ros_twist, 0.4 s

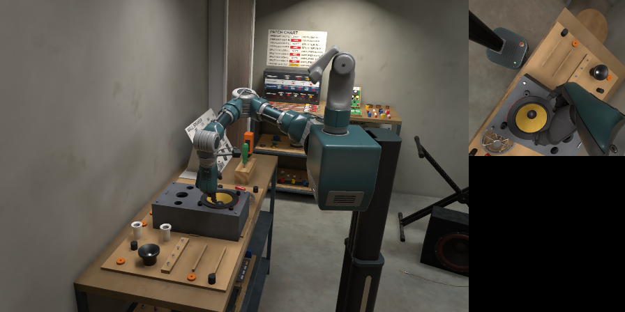R 409 -166 204, -20 -71 -68, 18 65 -74, 51, tips 15 1 124, 15 91 126, 6 44 74, -10 40 66, -22 39 59. Base. Camera 363 1077 836, -1 -93 -37, -100 0 2

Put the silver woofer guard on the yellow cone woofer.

twist: {linear: {x: -0.070, y: -0.221, z: -0.016}, angular: {x: 0.46, y: -0.15, z: -0.18}}
gripper: {position: 0.028}
thumb: {thumb_x: 0.003, thumb_y: 0.027, thumb_z: -0.037}
index: {index_x: 0.003, index_y: -0.028, index_z: -0.034}
middle: {middle_x: 0.000, middle_y: 0.000, middle_z: 0.000}
ring: {ring_x: 0.000, ring_y: 0.000, ring_z: 0.000}
little: {little_x: 0.000, little_y: 0.000, little_z: 0.000}
cmd_vel: {linear: {x: 0.000, y: 0.000}, angular: {z: 0.000}}
